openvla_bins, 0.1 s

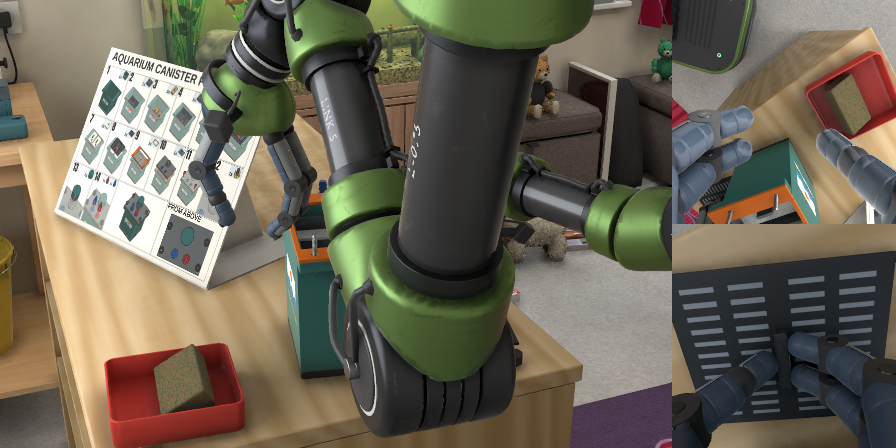R 173 114 1349, 1 91 41, 8 41 -91, 7, tips 0 -13 146, 12 11 147, -12 11 147. L -80 -9 971, 1 92 40, -93 -14 34, 40, tips 0 30 146, 12 -28 146, -12 -28 147. Base. Camera 672, -2 -92 -40

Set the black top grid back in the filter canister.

128 118 124 128 128 128 0 128 129 127 128 127 127 128 127 127 128 128 128 128 128 128 82 128 128 128 128 128 128 128 128 128 128 128 128
